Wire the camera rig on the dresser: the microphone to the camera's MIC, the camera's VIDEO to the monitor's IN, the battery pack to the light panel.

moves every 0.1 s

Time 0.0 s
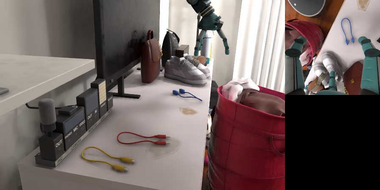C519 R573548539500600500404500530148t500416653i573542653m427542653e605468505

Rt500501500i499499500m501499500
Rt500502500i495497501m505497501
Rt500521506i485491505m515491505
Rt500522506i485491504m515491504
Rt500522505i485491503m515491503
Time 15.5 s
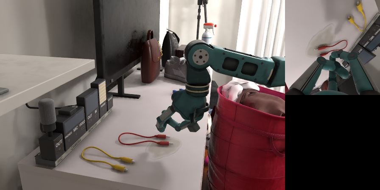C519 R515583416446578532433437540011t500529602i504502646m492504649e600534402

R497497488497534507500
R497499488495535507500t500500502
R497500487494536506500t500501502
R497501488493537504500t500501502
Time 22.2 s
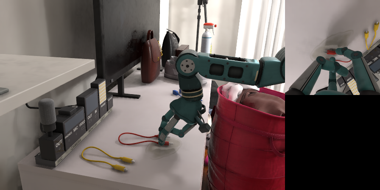C519 R518595421450587504414450507029t500530607i517510652m483510653e596533405

R500507500
R500504500
hold
Ri501501500m498501500
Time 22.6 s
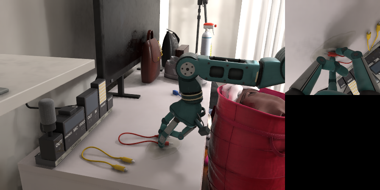C519 R518597421450586504414449507029t500530607i517510652m483510652e595533405

hold
Ri494496501m506496501
Ri488493495m512493495
hold
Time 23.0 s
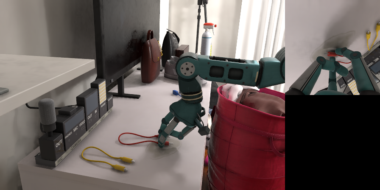C519 R517596421449586504414449507024t500529607i514508653m486508653e595533405

Ri493495495m507496495
Ri498497498m502498498
Ri499497499m501498499
Ri500497500m500498500
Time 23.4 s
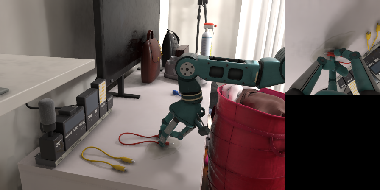C519 R517597421450586504414449507021t500529607i512507650m489507650e595533405

Rt500499497i501497500m500498500
Ri501497500m499497500
Rt500499497i502497500m499497500
Ri503497500m498497500
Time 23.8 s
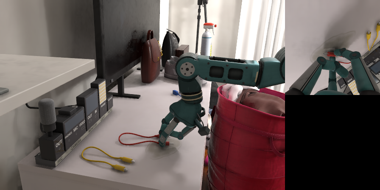C519 R517597421450586504414450507021t500528603i512507651m488507650e595533405

Ri504497501m497497501
Rt500500501i504496501m496497501
Ri504496501m495497501
Rt500501502i505496501m493497502
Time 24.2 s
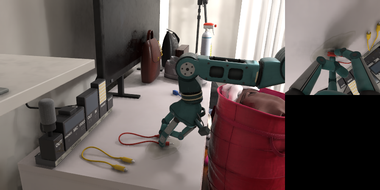C519 R517597421450586504414450507022t500529604i513507651m487507651e595533405

R501498500t500501502i506496501m493497502
R501493500
R500485500t500500498
R500480500t500499497
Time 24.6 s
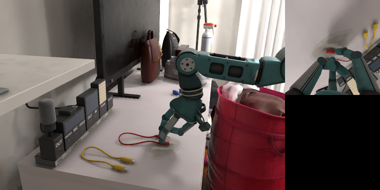C519 R518592421450587504414450507027t500529604i515509652m484509652e596533405

R501484500
hold
hold
Rt500500501
R499500499
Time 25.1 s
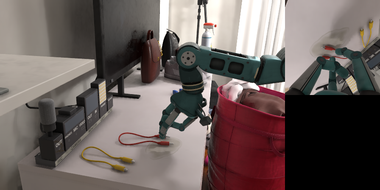C519 R518590421450587504414450507026t500528603i515509652m484509652e596533405

R499496496502507503500t500501502
R499491493503516507500t500501502
R499490490503524509500t500501502
R498490488502528510500t500500502
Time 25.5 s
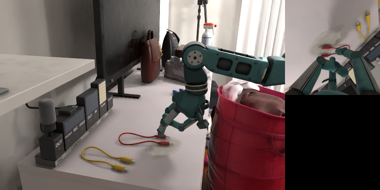C519 R517587419446582518421443522027t500529606i515509652m484509652e600534403

R497492486500531509500t500500501
R497494486498533509500
R496495487497535508500
R496497488495536506500
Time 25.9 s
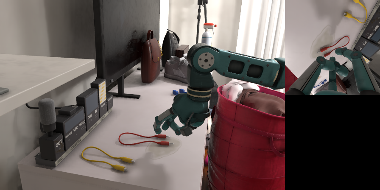C519 R516584414450576542448435555027t500529607i515509652m484509652e601534401

R495499488493537505500
R495501488492538504500
R495502488491539503500
R495503489490540502500
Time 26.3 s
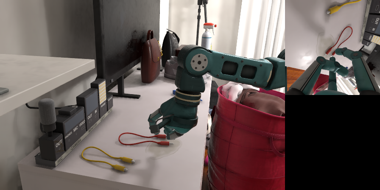C519 R515584409473579556490440579027t500530606i515509652m484509652e593533399

R495505490490539500500
R496506491490539498500
R496508491491539495500
R495510492492538493500
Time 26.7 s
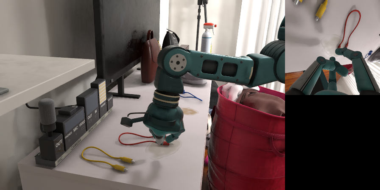C519 R514587405507586550535451579027t500529607i515509652m484509652e581529397

R493512490494530492500
R491515488496521492500
R490516487498511495500
R490515487
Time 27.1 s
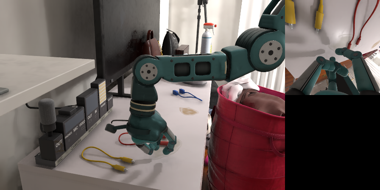C519 R511593400532586539555450567027t500530606i515509652m484509652e566522396

R494512491
R498508497
R500505500
hold
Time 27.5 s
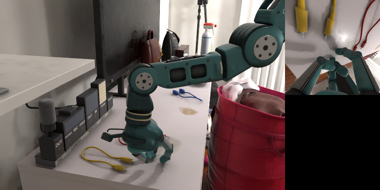C519 R509597398532587539555450567027t500530607i515509652m484509652e563520395

hold
Ri502501501m499501500
Rm498501500
Rm497502501
Ri502501501m496502501
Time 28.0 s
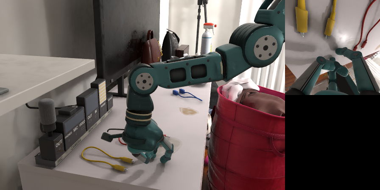C519 R509597397532587539555450567029t500529607i516509652m483510652e563520395

Ri503502501m499500500
Ri504502502m501499500
Ri505503502
hold
hold
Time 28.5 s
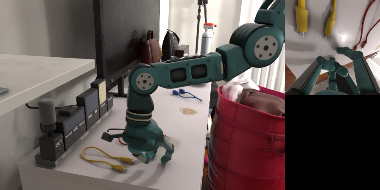C519 R509597397531587539555450567032t500530606i520511653m482510653e564520395

R500495501i501501500m502499499
R500489501500499500500i498499500m503498499
R501486502501495504500i497498499m501499500
R502486503502488507500
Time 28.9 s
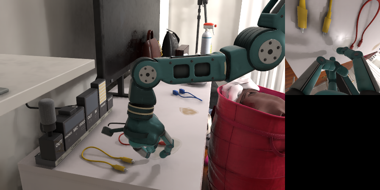C519 R509592398526587541553452570029t500530606i518511653m484509652e567522395

R506489505504478508500m499501500
R507491508506469508500
R507494510507465505500
R507495511508464503500
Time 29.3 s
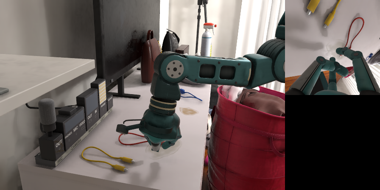C519 R511589402497585553523449583029t500529607i518510653m483510652e581529396

R507496511509464501500
R507496511509465500500
R507496512509465499500
R508497513509464497500
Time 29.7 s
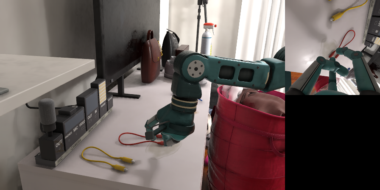C519 R513587407468578554481439577030t500530606i518510653m483510652e592533398

R508498514508464496500
R507498514506465495500
R507499515505466494500
R506501515505467494500
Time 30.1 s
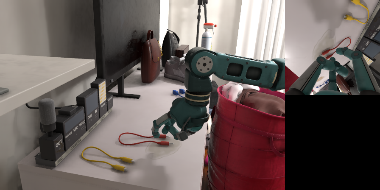C519 R516586413450577539442436552029t500529607i518510653m483510652e600534401

R506502515503468493500
R506502515501469492500
R505502514500473492500
R504503512499477493500
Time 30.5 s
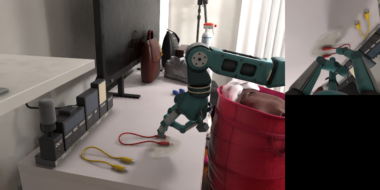C519 R518587418446582517420443521030t500530606i518510653m483510652e601534403

R503504510497481493500
R503504508497484493500
R501502505498490496500
hold
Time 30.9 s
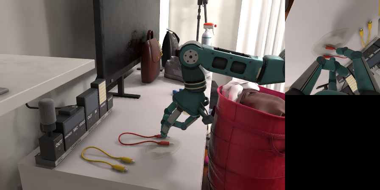C519 R519589421450587503414450507030t500529607i518510653m483510652e597534405

hold
hold
R501510500501497500500
R502519501501494500500
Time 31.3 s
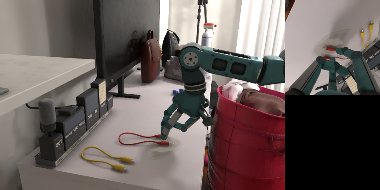C519 R520591421450587503414450504030t500530606i518510653m483510652e597534405

R502519501500495500500
R500514500
R500509500
R500506500
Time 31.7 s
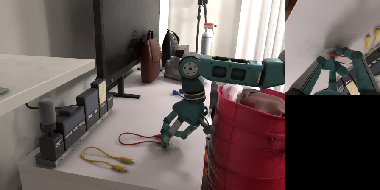C519 R520597421450586501414450502030t500530607i517510653m483510652e597534405

R500503500
hold
Ri499499500m500500501
hold
Ri494496501m506496501
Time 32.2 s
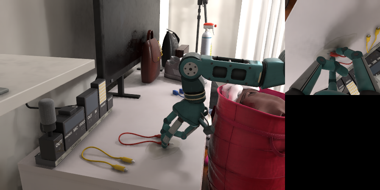C519 R520597421449586501414449502029t500529607i517510653m483510652e597534405

Ri489493495m513492493
hold
R501504500i493495496m507495495
Ri493496497m506497496
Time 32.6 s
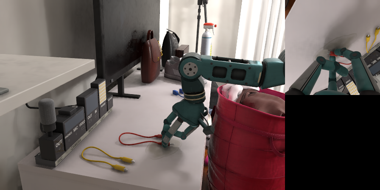C519 R519597421449586501414449502021t500530606i513508651m491505649e597534405

Ri494496497
Rm507496496
Rt500500497i494496497m508496495
Rt500499497i494496498m508495495
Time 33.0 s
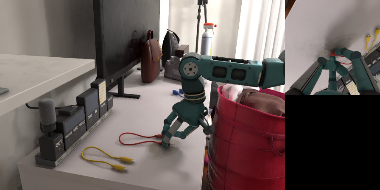C519 R519597421449586501414449502020t500529605i514508651m491505649e597534405

Rt500499497i494495498
Ri495495498
Ri495495497m508496495
Rt500500501i495495497m508496495
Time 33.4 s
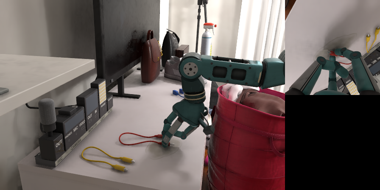C519 R520597421449586501414449502020t500529603i514508651m491505649e597534405

R501502500i495494497m508496495
R501498500t500501502i495494498m507497496
R501492500t500501502i495494498m507497496
R500484500i495494497m508497496
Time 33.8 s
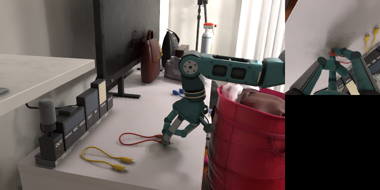C519 R520595421450586501414450502020t500529606i514508652m491505649e598534405

R500480500t500499498i495494497m508497496
R500486500i495493497m508497495
Ri496493497m508498496
Ri496493497m508498495
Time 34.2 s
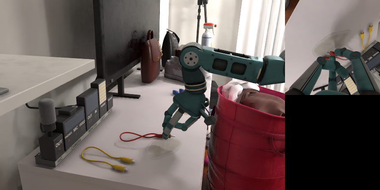C519 R520590421450587501413450502019t500528603i514508652m491505649e598534405

Ri496493497m508498496
hold
R500499500
R499495497502507503500
R498491493503515507500
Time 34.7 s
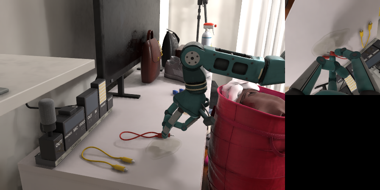C519 R519589420448585506415447507019t500528603i514508652m491505649e598534404

R498490489503522509500
R497490488502527510500
R497491487500530509500
R496493488499531509500
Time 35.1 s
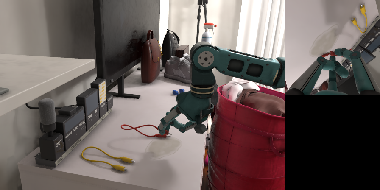C519 R518584416444577530432437536019t500528603i514508652m491505649e604535402

R495495488497532508500
R495497487495533507500
R494498488494534506500
R495499488493535505500
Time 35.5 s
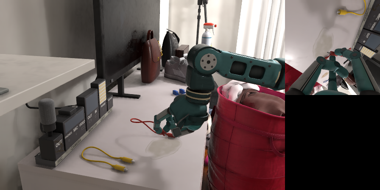C519 R516583411456575550463435566019t500528603i514508652m491505649e601534400

R495500489491536504500
R495501489490536503500
R494503490491536501500
R494504491491536499500
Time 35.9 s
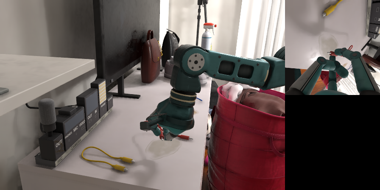C519 R514584407483581556505444582019t500528603i514508652m491505649e592533398

R494505491491536498500
R495507491491536497500
R495508492492535495500
R494510493493534492500
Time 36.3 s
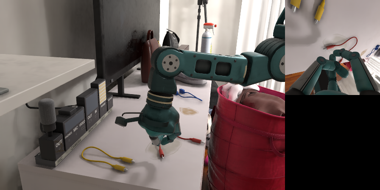C519 R513587403516587547544451575013t500528603i510506650m496502646e579529397

R491513491495526492500
R489516488497515493500t500501501
R490516487499506496500t500501502
R492513488499502499500t500501502
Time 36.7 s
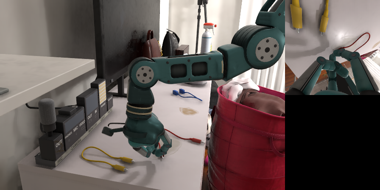C519 R509594398532586539554449567013t500529605i510506650m496502646e565521396

R496510493
R499507498t500499498
R500505500
hold
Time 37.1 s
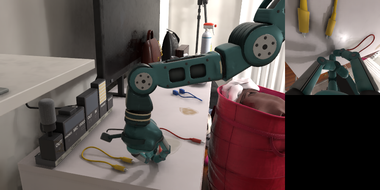C519 R509597397532587539555450567013t500528603i510506650m496502646e563519395

hold
hold
Rt500500501i506503503m495503505
Rt500501501i508504503m488507506
Rt500501502
